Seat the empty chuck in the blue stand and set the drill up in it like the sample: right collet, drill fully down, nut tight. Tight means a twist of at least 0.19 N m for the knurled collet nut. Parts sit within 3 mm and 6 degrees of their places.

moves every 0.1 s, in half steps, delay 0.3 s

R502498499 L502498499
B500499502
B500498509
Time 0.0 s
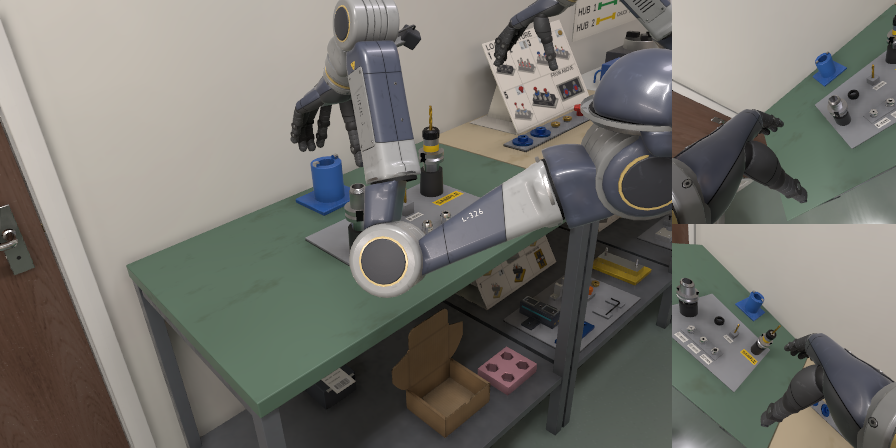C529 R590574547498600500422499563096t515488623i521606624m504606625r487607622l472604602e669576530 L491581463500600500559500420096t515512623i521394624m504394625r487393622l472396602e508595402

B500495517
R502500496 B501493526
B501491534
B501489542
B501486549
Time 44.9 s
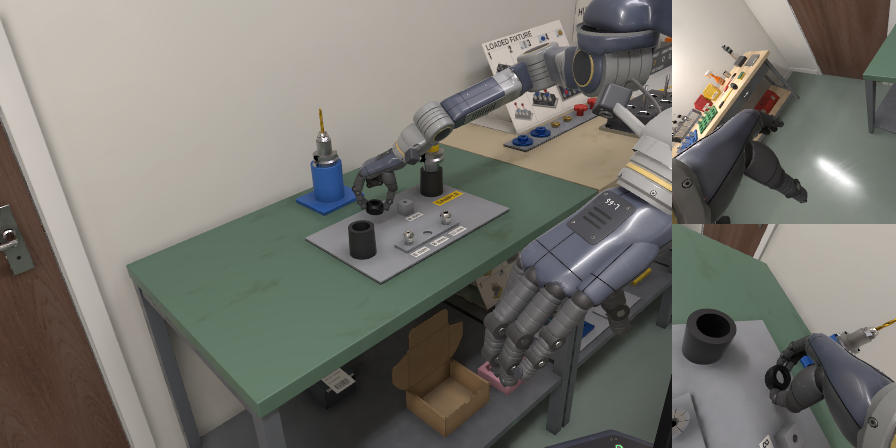C529 R506642543483598508405481524034t515520624i524570626m506568625r490542556l478542551e611583569 L539580343500600500597500523096t515512623i521394624m504394625r487393622l472396602e601595334

R468410553i498490497e479412512
R467412554503500501500e477408509
R466412557502500499500e478416501 Le498502501
R464412558501498497500
R461416564496500489500e457450493
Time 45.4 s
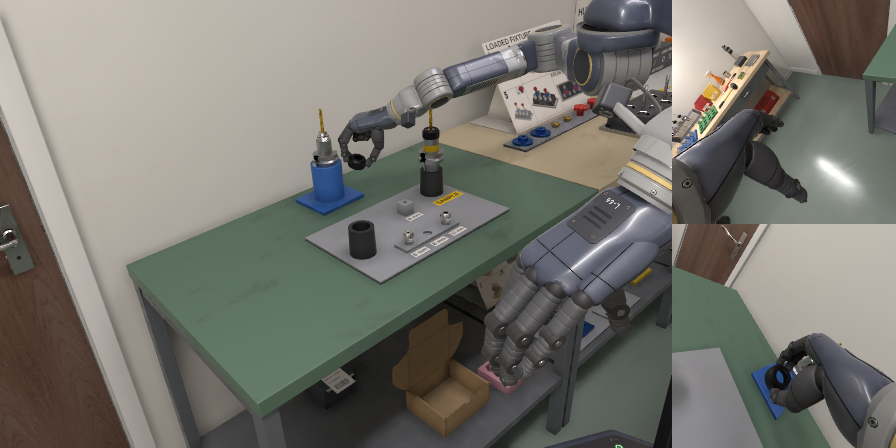C529 R497617557470594516408467522034t515520624i524569626m505568625r490543556l478542551e610566571 L538581343500600500597500523096t515512623i521394624m504394625r487393622l472396602e601595334

R459424565490500478500e434470490
R459438561484500472500
R461452557482498473500
R468472549484498477500
R476492539489500481500
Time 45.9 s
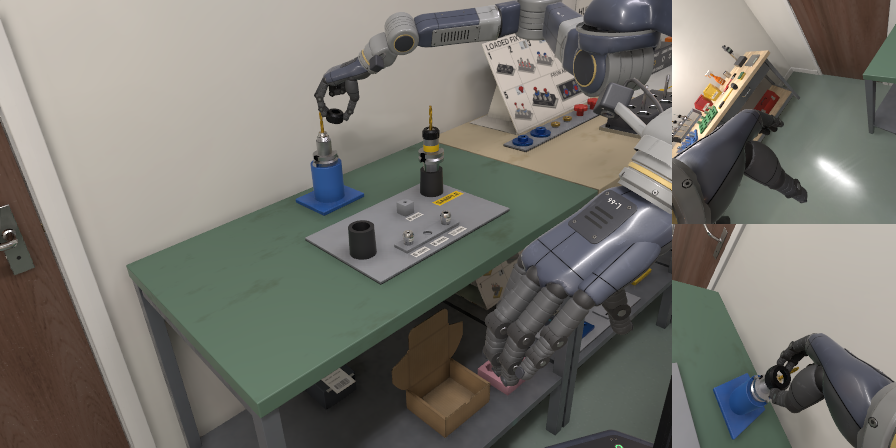C529 R486596574482598511405480523034t515520624i524569625m505568625r490543556l478542551e596553568 L539580343500600500597500523096t515512623i521394624m504394625r487393622l472396602e601595335

R487502526493500488500
R497502511
hold
hold
hold
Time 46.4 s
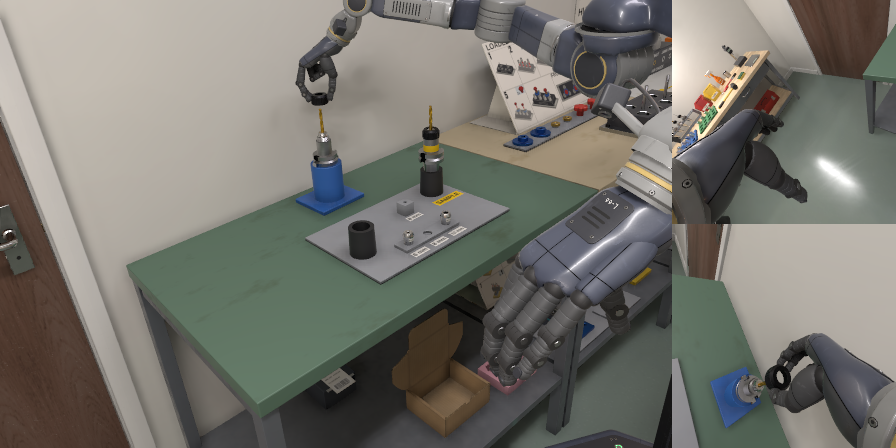C529 R479592583500600499403501522034t515520624i524569625m505568625r490543556l478542551e580553563 L538581344500600500597500523096t515512623i521394624m504394625r487393622l472396602e601595335

hold
R499512498
R499528498
R501540497
R504546500e500520504
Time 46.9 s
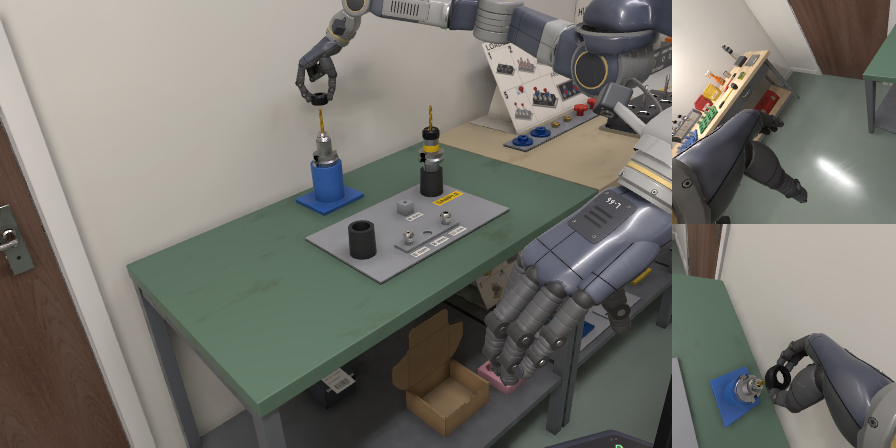C529 R479592584500600500403500523034t515520624i524569625m505568625r490543556l478542551e580554563 L539580343500600500597500523096t515512623i521394624m504394625r487393622l472396602e601595335

R504548500e502518503
R503544498e501518502
R503540498
R502532499
R502522499
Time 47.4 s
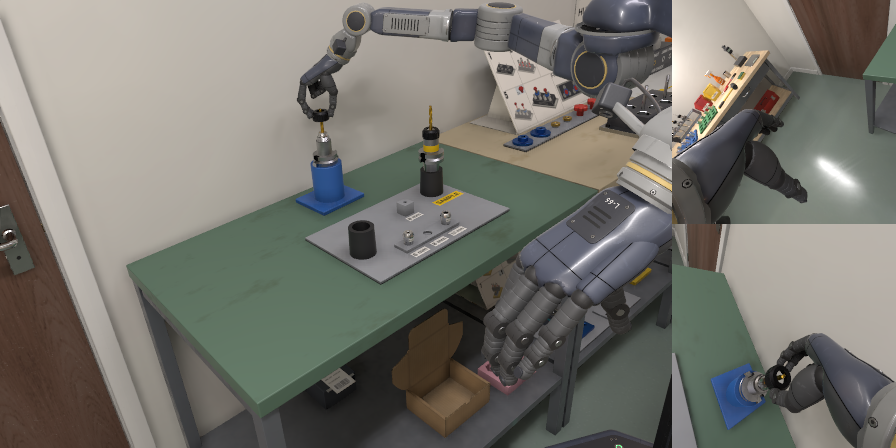C529 R478605583500600500403500523034t515520624i524569625m505568625r490543556l478542551e581560564 L539580344500600500597500523096t515512623i521394624m504394625r487393622l472396602e601595335

R503514498
R503512498
R503512498
hold
hold
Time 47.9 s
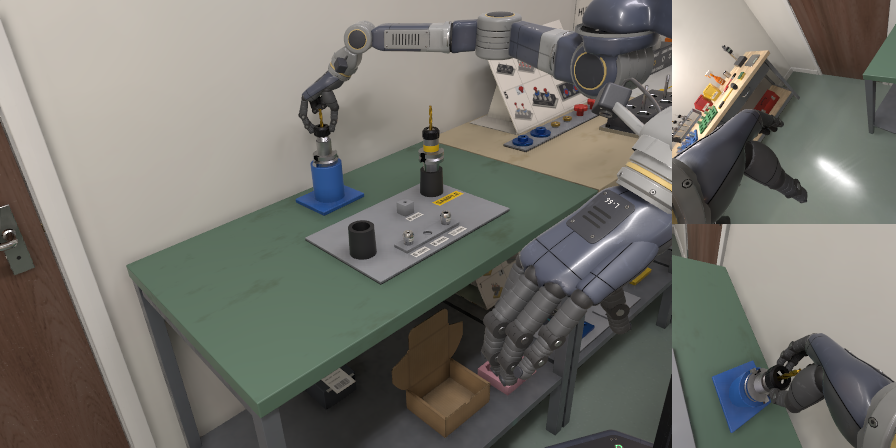C529 R478612584500600500403500523034t515520624i524569625m505568625r490543556l478542551e581563564 L538580344500600500597500523096t515512623i521394624m504394625r487393622l472396602e600595334

R502498499500512500500t501522495i499488497m501491497
R502498499500526500500t501524494m501490497
R503498501500548500500i498488497
R504498500500568500500t503523494e482460489
R504500500500582500500t504521495i498489498m499490497e464472482
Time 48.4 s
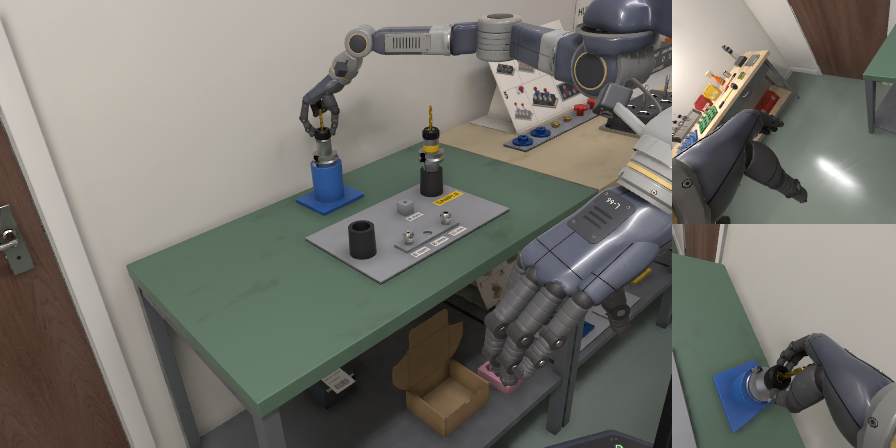C529 R478614583500600500404500529033t514520624i524569625m506568625r490543556l478542551e581563564 L539580343500600500597500523096t515512623i521394624m504394625r487393622l472396602e600595334

R503500498500596500500
R503500498500604500500t504520496i498490498m500491497
R503500498500600500500t503519496m500492497
R503500498499594498500t503516497i498492498m500493498
R503500498499572498500t501507499i500497499m500497499
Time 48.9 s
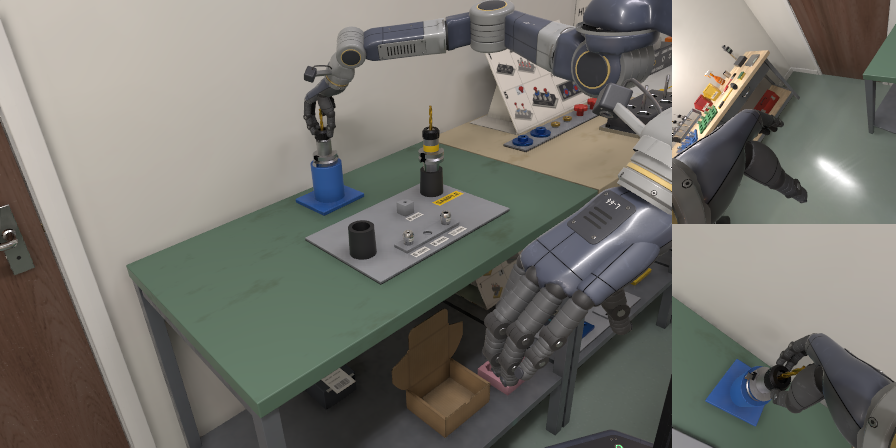C529 R479614584500600500448500586033t514520624i524569626m506568625r490543556l478542551e570556558 L539580343500600500597500523096t515512623i521394624m504394625r487393622l472396602e601595335

R502500496499544498500t501500500i501501500m500501500
R502500496500512500500t501499500i500502500m500502500
R503500498500484500500t502498500i500503500m500503500e511488512
R503500501497448499500t501496500i500504500m500503500
R503500501497416499500t501490500i500511500m500511500r500499504l500499503
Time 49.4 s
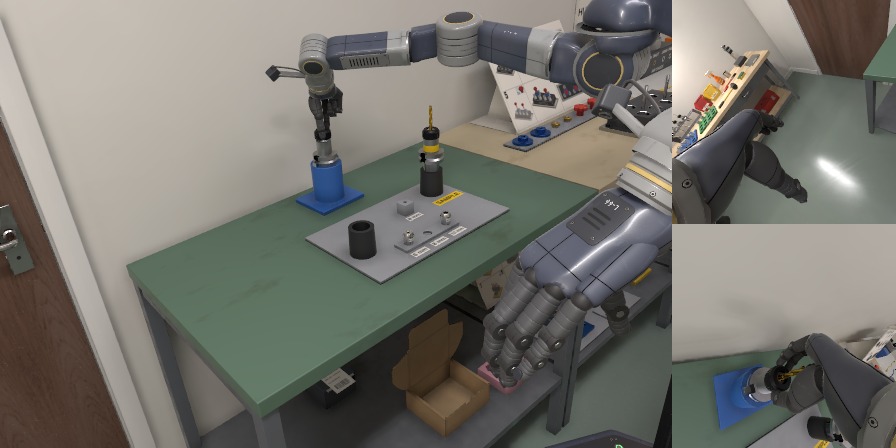C529 R479614584500600500510500599036t512518624i525570626m506569625r490543556l478542551e556559545 L538581343500600500597500523096t515512623i521394624m504394625r487393622l472396602e601595335

R502498499498400501500t501494500m500510500
R502496499498394501500t501498500r501497504l501498506e582508554
R501498497499400503500r500499505l500499503
R501498497499412503500t500502500r500499505l500500503
R501498497498420501500t500504500i499497500m500497500r500500505l501499503
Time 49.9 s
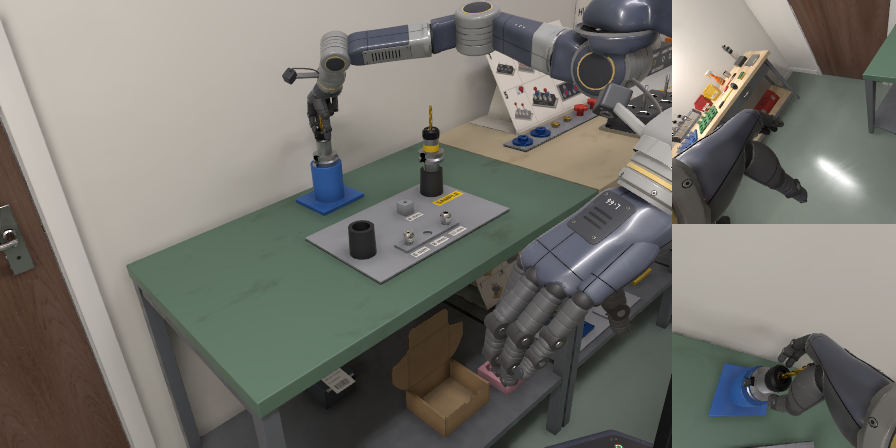C529 R479614584501600500447501585055t514510624i524581626m506581625r490542559l478541554e574557560 L539580343500600500597500523096t515512623i521394624m504394625r487393622l472396602e601595335

R500498500498422501500t500504500i499498500m500498500
R502498499499422503500t501516498i499493499m500493498r500500499l501500500e488534495
R502498499501424502500t500505500i500495500m500494500r500501500l500500501
R502498499501442502500t500499500m500496500r500500501
R501498497501466502500t499509499i500497500m500498500r500500499l500500499
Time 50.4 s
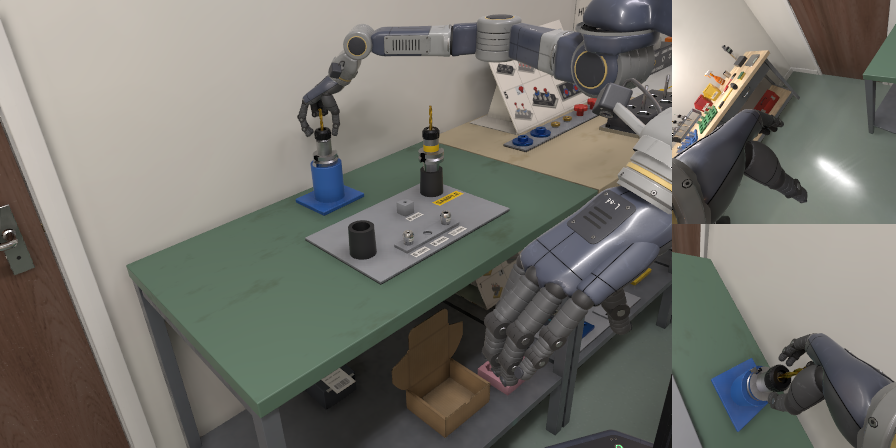C529 R478614583501600499402501519049t515515624i523580626m506579625r490540566l479539559e580567564 L538581343500600500597500523096t515512623i521394624m504394625r487393622l472396602e601595335

R502500499500494500500t501525494i499490498m500492497r500500497l500500497
R502500499500520500500t503538488i499484496m500485495l501500497
R502498499500548500500t503536487i499485496r500500497l501501497
R500498500500570500500t504539485i498480495m499484495r500500497e532472516
R499498498501578502500r500500497l500500498
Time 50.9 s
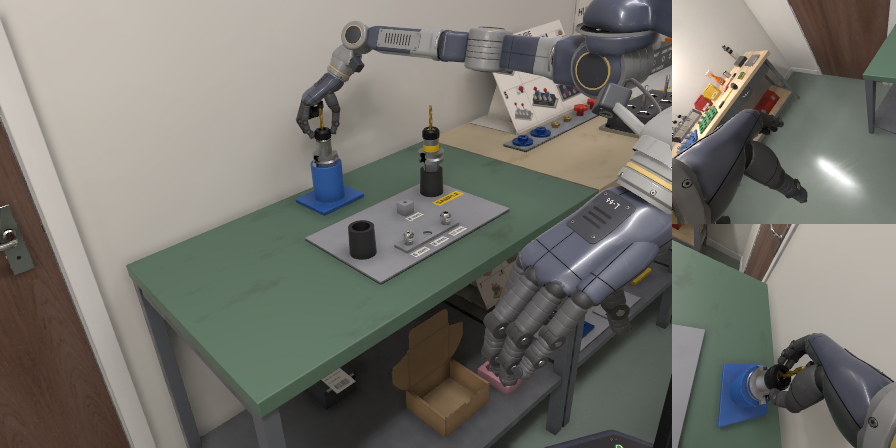C529 R479614583500600499401500487034t515522624i523572625m506571624r490540564l479539557e577569562 L539580344500600500597500522096t515512623i521394624m504394625r487393622l472396602e600595335

R500496500503580501500t504537486i498482495r500500497l500500498
R500498500502580499500t505533488i498485496m500488496l500500498
R500498500500584500500t504526492i498489497m501491497r500501497l500501498e463480480
R500498500501596502500t504523494i499491498m501493498l500501498
R500498500503602501500t503519496i499492499m500495499
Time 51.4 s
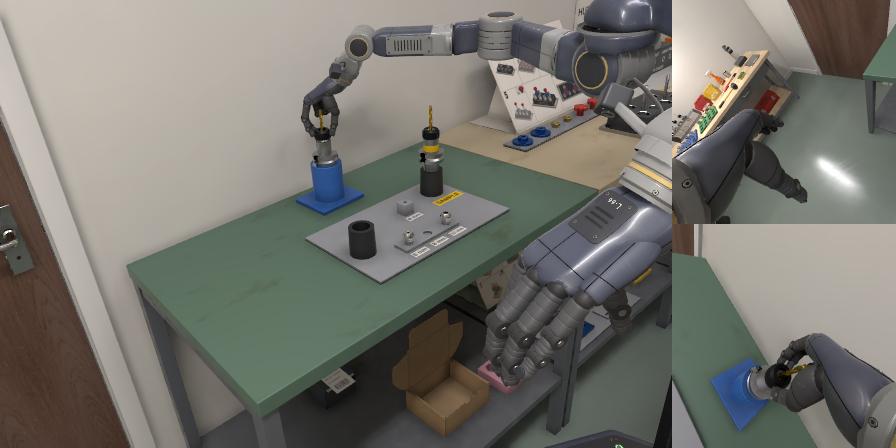C529 R479614583501600500414501550033t514522624i524571625m505569624r490540559l479540554e579560563 L539580343500600500597500523096t515512623i521394624m504394625r487393622l472396602e601595335

R501498502503600501500t503518496i499493499r499501499l500501499
R501498502502592499500t503514497i499494499m500496499e408500424
R501498502502570499500t502506499i500498499m500498499r500501500
R503498501503542501500t501500500i500501500m501500500r501499501l500499501
R503498501503510501500t501498500i500502500m500502500
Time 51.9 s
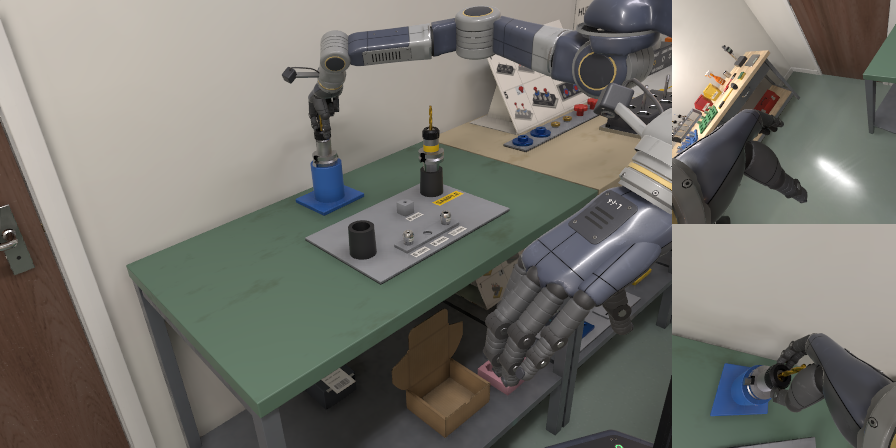C529 R479614583500600499484501599034t514521624i523571625m506570624r490541557l478541551e560558550 L539581343500600500597500523096t515512623i521394624m504394625r487393622l472396602e601595334

R502498503502482499500t501497500i500503500m500503500
R502498503500446500500t501497500i500504500m500504500
R501498502501414502500t501491500i500509500m500509501r499500503l501499502
R503496501501400502500t501493500i500506500m500507501r499499504l501498503e589498566
R504496500498396501500t501496500i500504500l501499505
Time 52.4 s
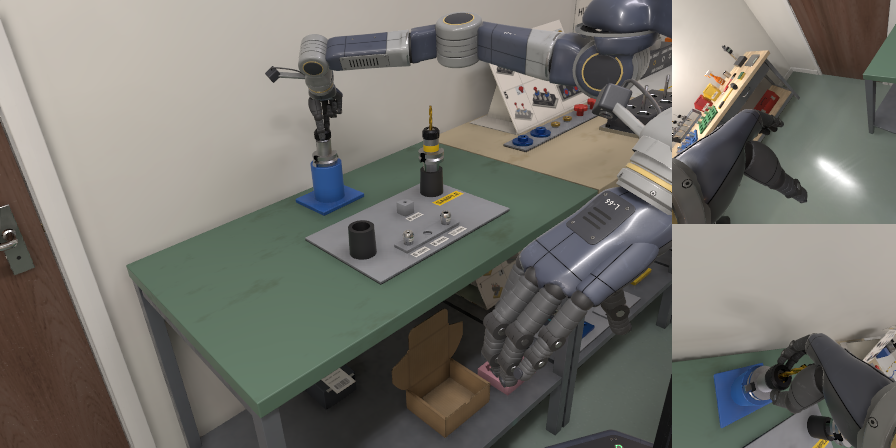C529 R479614583501600499497501600041t514518624i524574625m506573624r491541558l478541552e561558551 L538581343500600500597500523096t515512623i521394624m504394625r487393622l472396602e601595334

R502496499498402501500r500500502
R499498498499412503500t500501500m500501500r500500502l500500502e543532522
R499498498499418503500t500506500i500496500m500496500r500500504l500500503
R502498499501420502500t500511499i500495500m500495499l500500502
R502498499501420502500t500503500i500497500m500497500l500500502
